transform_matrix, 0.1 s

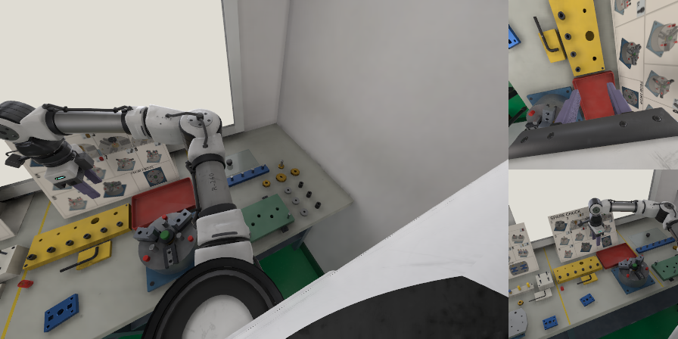R 716 267 1033, 0 0 -100, 100 1 0, 50. Base. Head -26 49. Camera 240 -35 1450, 60 -29 -75, -44 -90 0
matrix: -0.014 1.000 -0.003 0.716 1.000 0.014 -0.001 0.267 -0.001 -0.003 -1.000 1.033; gripper: 0.050
base: 0.000 0.000 0.000
head: -0.450 0.849

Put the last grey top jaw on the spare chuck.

matrix: -0.014 1.000 -0.004 0.717 1.000 0.014 -0.002 0.267 -0.002 -0.004 -1.000 1.033
base: 0.000 0.021 0.000
